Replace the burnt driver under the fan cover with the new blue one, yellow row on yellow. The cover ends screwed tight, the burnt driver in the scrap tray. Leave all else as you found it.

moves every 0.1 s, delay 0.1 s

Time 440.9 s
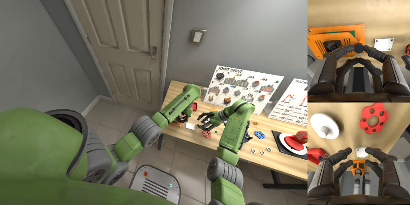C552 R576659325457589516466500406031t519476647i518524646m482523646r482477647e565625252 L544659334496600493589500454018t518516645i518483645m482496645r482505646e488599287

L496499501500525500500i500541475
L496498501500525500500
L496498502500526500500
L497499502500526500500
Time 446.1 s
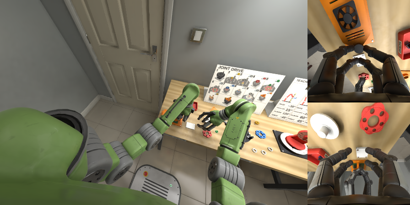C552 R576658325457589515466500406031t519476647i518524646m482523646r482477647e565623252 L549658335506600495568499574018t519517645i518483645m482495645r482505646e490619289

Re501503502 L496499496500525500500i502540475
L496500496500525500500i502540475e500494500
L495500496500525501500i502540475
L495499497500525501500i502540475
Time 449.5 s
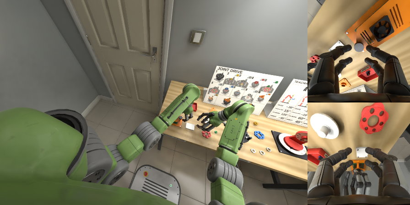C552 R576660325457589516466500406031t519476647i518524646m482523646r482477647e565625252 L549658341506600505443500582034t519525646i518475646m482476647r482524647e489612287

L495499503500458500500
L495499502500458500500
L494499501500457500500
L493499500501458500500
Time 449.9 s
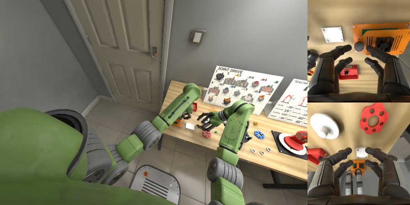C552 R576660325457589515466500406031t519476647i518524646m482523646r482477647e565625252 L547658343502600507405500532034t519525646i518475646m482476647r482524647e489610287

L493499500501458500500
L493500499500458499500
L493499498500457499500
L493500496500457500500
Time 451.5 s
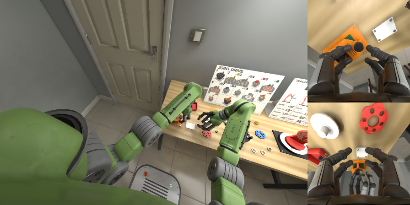C552 R576658325457589516466500406031t519476647i518524646m482523646r482477647e565624252 L542657335493600496561501421034t519525646i518475646m482476647r482524647e489599287

L503503496500458499500e499503501
L502502496500467499500
L500501498500484500500
L499500499
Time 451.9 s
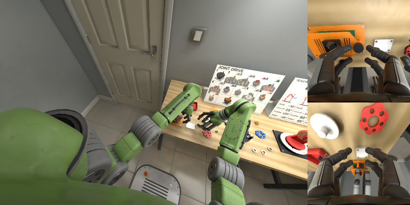C552 R576658325457589515466500406031t519476647i518524646m482523646r482477647e565623252 L544657334497600493593500463034t519525646i518475646m482476647r482524647e488599287

L499500499500500500500
hold
L499499499t500496500i500504500m500505500r500494500
L499498499
Lt500496500i500504500m500505500
Lt500496501i500504501m500505500r500494500
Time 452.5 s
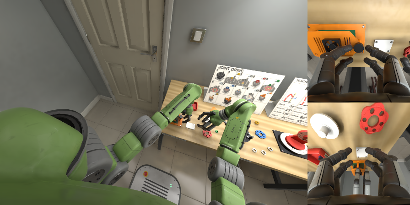C552 R576658325457589515466500406031t519476647i518524646m482523646r482477647e565623252 L544657334497600493593500464029t519522646i518478646m482479647r482520647e488598287

Lt500496501i500504501m500505500r500494500
Lt500495500i500505500m500505500r500494500
Lt500499500i500500499m500505500r500494500
Li500500499m500505500r500494500
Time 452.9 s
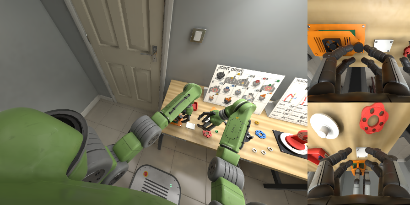C552 R576658325457589516466500406031t519476647i518524646m482523646r482477647e565623252 L544657334497600493593500464022t519518647i518480647m482485647r482514647e488598287

Lm500505500r500494500
Lm500506500r500494500
Lm500506500
Lm500506500
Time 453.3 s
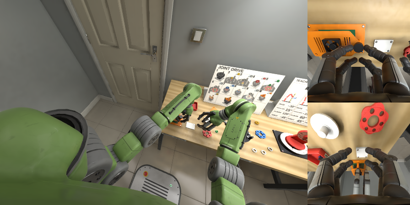C552 R576658325457589516466500406031t519476647i518524646m482523646r482477647e565623252 L544657334497600493593500464023t519518647i518479647m482490647r482507647e488598287

Lt500486495i500518494m500516492r500483491
Lt500474487i500533483m500530479r500468478
Lt500467481i500543473m500540467r500458466
Lm500538469r500460467
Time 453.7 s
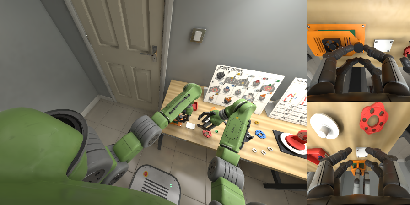C552 R576658325457589516466500406031t519476647i518524646m482523646r482477647e565623252 L544657334497600493593500464019t519516647i518482646m482495646r482505646e488598287

Lm500538470r500460468
L498498500500505500500t499469482e501505501
L496498501500515500500i500543473
L496498502500521500500
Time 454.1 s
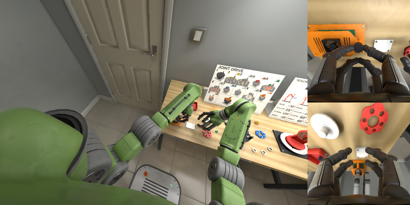C552 R576657325457589516466500406031t519476647i518524646m482523646r482477647e565623252 L544657334497600493592500461018t519515646i518482646m482495645r482504646e488599287

L495498502500523500500
L495498502501524499500
L496498503501524500500
L496498503500523500500
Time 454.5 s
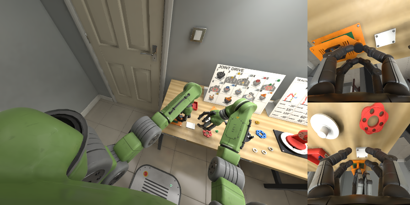C552 R576657325457589516466500406031t519476647i518524646m482523646r482477647e565623252 L542657335495600494574500433018t518516646i518482646m482495645r482504646e488600287

L496498503500523500500
L496498503500523500500
L496498504501524500500
L497498504501524500500
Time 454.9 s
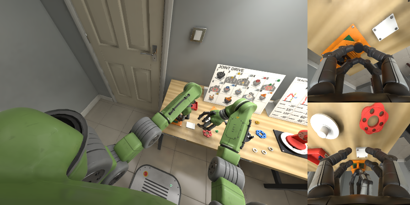C552 R576657325457589516466500406031t519476647i518524646m482523646r482477647e565623252 L541657336493600496547500412018t518516646i518482646m482495645r482504646e488602287

L498498504500523500500
L498498504500523500500
L499498504500523499500
L499498504501523499500
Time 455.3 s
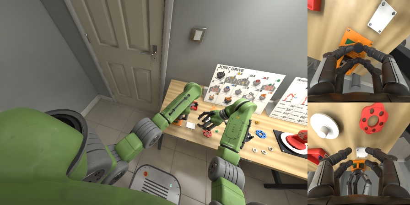C552 R576657326457589516466500406031t519476647i518524646m482523646r482477647e565623252 L541657337491600499513500401018t518516646i518482646m482495645r482504646e489604287

L499499504501523500500
L500499504500523500500
L501499504500524500500
L501499504500524499500
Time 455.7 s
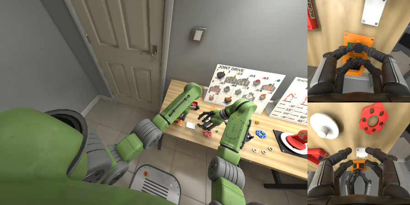C552 R577657326457589516466500406031t519476647i518524646m482523646r482477647e565623253 L541657339492600502478500402018t518516646i518482646m482495645r482504646e489606288

L501499504500523499500
L501499503501523500500
L502498503501523500500
L502499503500523500500
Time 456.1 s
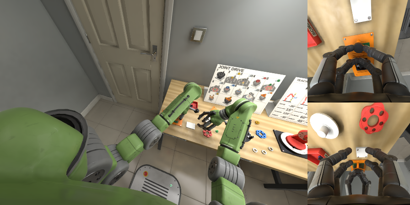C552 R577657326457589516466500406031t519476647i518524646m482523646r482477647e565623253 L541657341493600505446500416018t518516646i518482646m482495645r482504646e489608287

L502498503500523500500i499542473
L502498502500523500500i499542474
L503498502500524499500i499542473
L503498502500524499500i499542473
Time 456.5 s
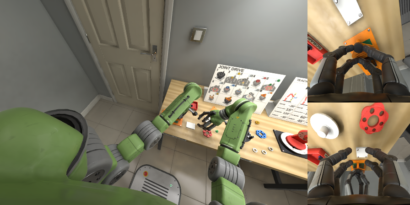C552 R577657326457589516466500406031t519476647i518524646m482523646r482477647e565623252 L542657342494600507420500440018t518516646i518482646m482495645r482504646e489610288

L503498501500523499500i499542473
L503499500500523500500t501469482i499542473
L503499500500523500500i498542473
L503499500500523500500i498542473
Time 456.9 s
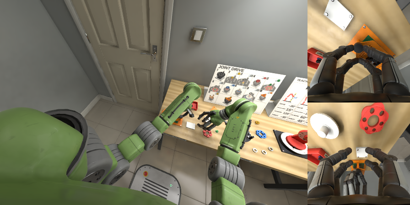C552 R577657325457589515466500406031t519476647i518524646m482523646r482477647e565623252 L544657343497600508404500471018t518516646i518482646m482495645r482504646e489612288

L503499499500523500500i498542473
L504499498500523500500i498542473
L504499498500524499500i498542473
L503499498500518499500t499469482i499542473
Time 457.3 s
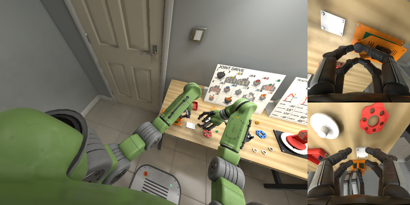C552 R576657325457589515466500406031t519476647i518524646m482523646r482477647e565623252 L545657343500600508400499506018t519516646i518482646m482495645r482504646e490614288

L501499498500508500500i499542473
L500499498500502500500i499542473
Li499542473
Li499542473
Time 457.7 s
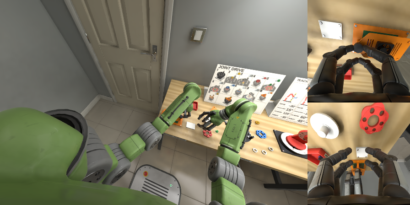C552 R576657325457589515466500406031t519476647i518524646m482523646r482477647e565623252 L546657343502600508403500523018t518516646i518482646m482495645r482504646e490615288

L501499498500503500500i499542473
L502499498500510500500i498542473
L502499497500515500500i498542473
L502499497500517500500i498542473
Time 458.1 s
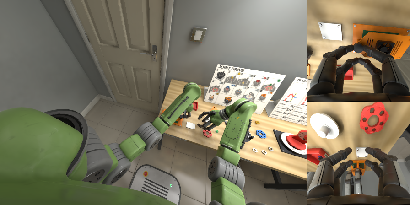C552 R577657325457589515466500406031t519476647i518524646m482523646r482477647e565623252 L546657343502600508405500530018t518516646i518482646m482495645r482504646e490615288

L502499497500517500500i498542473
L502499496500517500500i498542473
L501499497499513500500i498542473
L500499497499506500500i498542473
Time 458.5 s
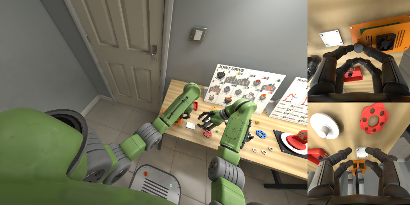C552 R576657325457589515466500406031t519476647i518524646m482523646r482477647e565623252 L547657342504600508416499553018t518516646i518482646m482495645r482504646e490616288

Li498542473
Li498542473
Li498542473
L500499497500505500500i498542473
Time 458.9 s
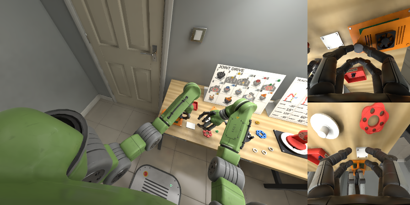C552 R576657325457589515466500406031t519476647i518524646m482523646r482477647e565623252 L547657342504600507419499558018t518516646i518482646m482495645r482504646e490616288

L501499496500515500500i498542473
L502499495500522500500i498542473
L501500495500524500500i498542473
L501499495500524500500i498542473
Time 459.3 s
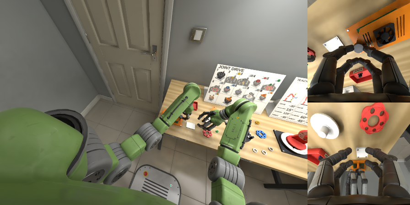C552 R576657325457589515466500406031t519476647i518524646m482523646r482477647e565623252 L548657341506600506435499576018t518516646i518482646m482495645r482504646e490617288

L500499494499524500500i498542473
L500499494499524500500i498542473
L500499495500524500500i498542473
L499498495500524500500i498542473
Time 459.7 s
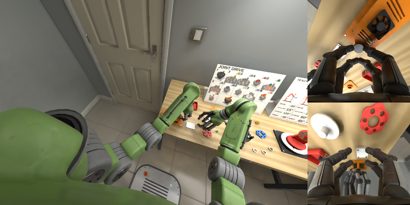C552 R576657325457589515466500406031t519476647i518524646m482523646r482477647e565623252 L549657340508600503467500594018t518516646i518482646m482495645r482504646e490618288

L499498495500524500500i498542473
L499499496500518500500i497542473
L498499497500509501500i497542473
Li497542473
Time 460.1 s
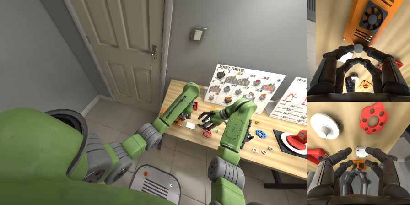C552 R576657325457589515466500406031t519476647i518524646m482523646r482477647e565623252 L550657339509600501496499600018t518516646i518482646m482495645r482504646e490619288

Li497542473
Li497542473
L498499498500504500500i497542473
L498499496500514500500i497542473
L497499495500521500500i497542473
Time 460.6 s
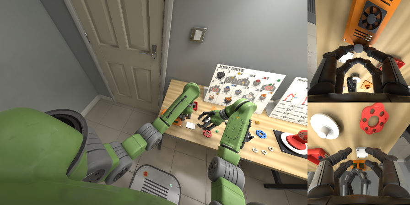C552 R576657325457589515466500406031t519476647i518524646m482523646r482477647e565623252 L550657339508600501500499600018t518516646i518482646m482495645r482504646e490619289

L497499495500523500500t501469482i497542473
L497499495500524500500i497542473
L496499495500524501500i497542473
L496499496500523501500i497542473
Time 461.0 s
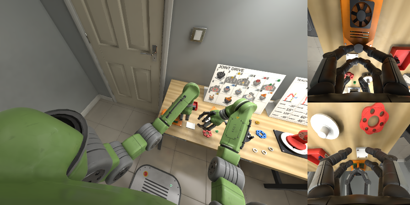C552 R576657325457589515466500406031t519476647i518524646m482523646r482477647e565623252 L550657337508600498533499594018t519516646i518482646m482495645r482504646e490619289

L495499496500523501500i497542473e500494501
L494499496500524500500i497542473
L494499497500524500500i497542473e498492500
Re501502502 L494499497500523501500i497542473
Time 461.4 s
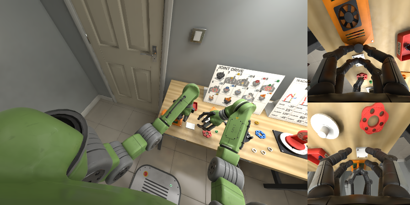C552 R576658325457589516466500406031t519476647i518524646m482523646r482477647e565624252 L549658335507600495564499576018t519516646i518482646m482495645r482504646e490620289

L494499498500523501500i497542473e500493501
L494499498500524501500i497542473e499491500
Re501501502 L493499499500524500500i497542473
L493499499500523500500i497542473e500497501
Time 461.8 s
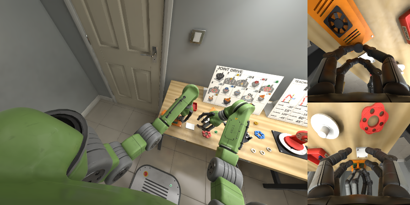C552 R576660325457589516466500406031t519476647i518524646m482523646r482477647e565625252 L548660334504600493587500549018t519516646i518482646m482495645r482504646e489619289

L494499499501523501500i497542473
L495499500501518501500i497542473
L496499500500509500500i498542473
L497499501500502500500i498542473
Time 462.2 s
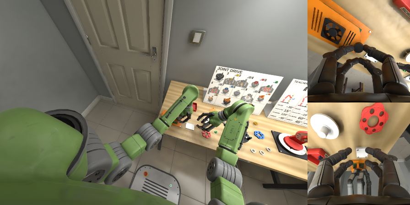C552 R576660325457589516466500406031t519476647i518524646m482523646r482477647e565626252 L546660334502600493598500518018t519516646i518482646m482495645r482504646e490619289

L497499501i498542473
Li498542473
L497499500500503501500i498542473
L496499500500510501500i498542473
L495499500501515500500i498542473
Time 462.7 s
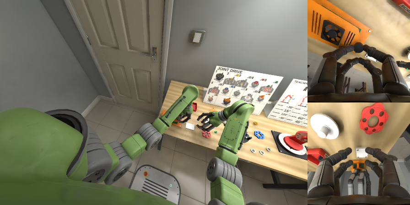C552 R576660326457589516466500406031t519476647i518524646m482523646r482477647e565626252 L546660334501600492599500514018t519516646i518482646m482495645r482504646e490618289

L495499500501517500500t499469483i498542473
L495499500500517500500i498542473
L494498501500517501500i498542473
L495498501500513501500i498542473
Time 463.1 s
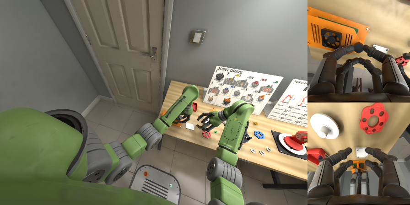C552 R576660325457589516466500406031t519476647i518524646m482523646r482477647e565626252 L545660334500600492599499489018t519516646i518482646m482495645r482504646e490619289

Li498542473
L497498500501501500500i498542473
Li498542473
Li498542473
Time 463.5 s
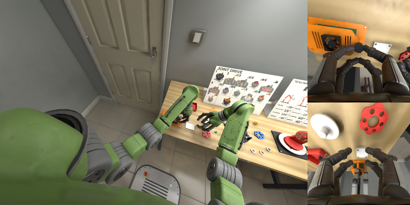C552 R576660325457589516466500406031t519476647i518524646m482523646r482477647e565626252 L544660334498600492597500477018t519516646i518482646m482495645r482504646e490619289

Lt500483493i499524490m500522488r500477487
Lt500501500i500501500m500501500r500499500
Li500499500m500499500r500501500
L497499500500499500500t500501500i500499500r500501500
Lt500500499i500498499m500499499r500501499
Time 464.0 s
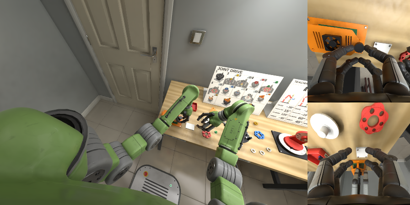C552 R576660325457589516466500406031t519476647i518524646m482523646r482477647e565626252 L544660334498600493597500477023t519520647i518481646m482493646r482506647e490619289

Lt500501499i500497500m500498499r500502499
Lt500507499i500491500m500488500r500512500
Lt500508500m500484501r500517501
Lt500506500i500496501
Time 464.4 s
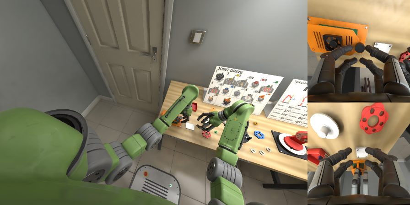C552 R576660325457589515466500406031t519476647i518524646m482523646r482477647e565626252 L544660334498600493597500477033t519525646i518476646m482486646r482513646e490619289

Lt499500500i500500501r500508500
L501498499500491500500t500497500i500502500
L503497499500474500500i500502500
L504496499500463500500t500498500r500501500
